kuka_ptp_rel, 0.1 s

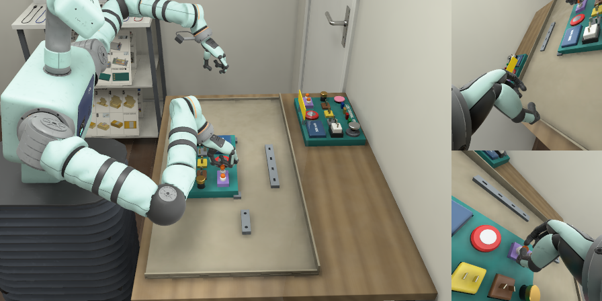R joints 75 39 -55 119 94 -142 147, 505 -73 863, -1 0 -100, 97 -26 -1, 2, tips 15 28 91, 16 48 92, 5 36 57. L joints 27 101 -7 116 118 -62 17, 486 343 948, 0 0 -100, -85 52 0, 18, tips 14 -18 90, 14 -61 91, 6 -36 62. Torso joints 156. Base. Camera 502 -1098 1670, 1 81 -59, 100 -2 -1

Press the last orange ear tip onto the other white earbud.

R: PTP_REL {A1 0.58, A2 -0.11, A3 -0.45, A4 -0.40, A5 0.84, A6 -0.43, A7 0.35}
R: GRIP(0.2)
L: GRIP(18.2)
